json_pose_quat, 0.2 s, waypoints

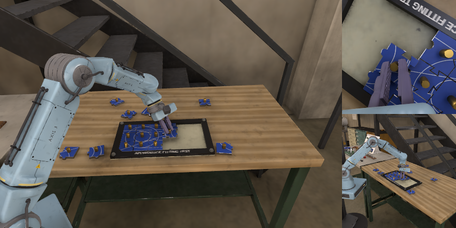R 621 66 44, 5 -55 -83, -100 -6 -2, 13. Base. Camera 178 -485 594, 54 63 -56, 75 -66 -3
{"arm": {"position": [0.621, 0.066, 0.044], "rotation": [0.191, 0.696, -0.657, 0.216], "gripper": 0.013}, "base": [0.000, 0.000, 0.000]}

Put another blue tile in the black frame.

{"arm": {"position": [0.620, 0.063, 0.045], "rotation": [0.192, 0.694, -0.660, 0.215], "gripper": 0.000}}
